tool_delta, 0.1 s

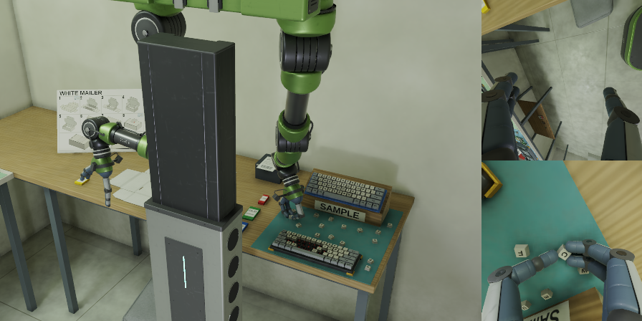R 192 1130 1675, 0 100 0, -52 -1 85, 10, tips 0 -13 129, 12 13 131, -12 14 131. L -517 957 1604, -33 93 14, 67 33 -67, 126, tips 0 75 145, 12 -74 147, -12 -74 147. Base. Camera 1933, 0 47 89, 100 0 0

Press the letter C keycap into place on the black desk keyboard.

R500499498501500500490t500502499i500497499m500498499 L500500500 B500500500
